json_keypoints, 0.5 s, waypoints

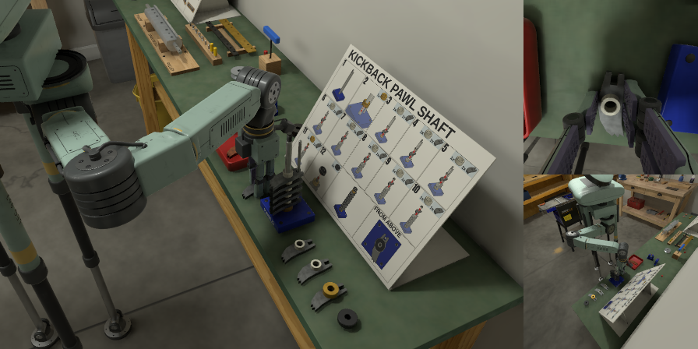R 609 -46 19, 0 0 -100, 45 -89 0, 27. Base. Camera 545 -843 761, 7 74 -67, 100 -9 0
{"arm": {"points": [608.8, -46.5, 138.6, 598.3, -25.1, 18.7, 619.5, -66.9, 18.6]}, "base": [0.0, 0.0, 0.000]}

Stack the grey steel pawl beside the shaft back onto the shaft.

{"arm": {"points": [614.2, -56.4, 324.3, 604.3, -35.9, 204.4, 624.7, -76.0, 204.3]}, "base": [0.0, -0.2, 0.000]}
